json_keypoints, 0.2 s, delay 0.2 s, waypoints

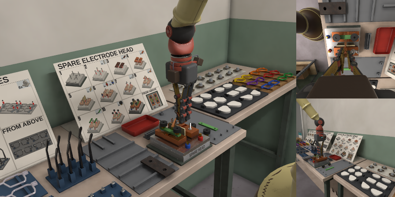R 595 71 926, 0 -1 -100, 89 45 -1, 9. Base. Camera -192 401 1342, 89 -25 -38, -29 -96 -5
{"arm": {"points": [595.4, 71.8, 1045.6, 582.1, 64.5, 925.7, 607.8, 77.4, 925.5]}, "base": [0.0, 0.0, 0.000]}

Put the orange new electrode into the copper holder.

{"arm": {"points": [595.8, 71.6, 1043.6, 583.0, 64.9, 923.7, 606.8, 77.0, 923.5]}, "base": [0.7, -0.5, 0.000]}
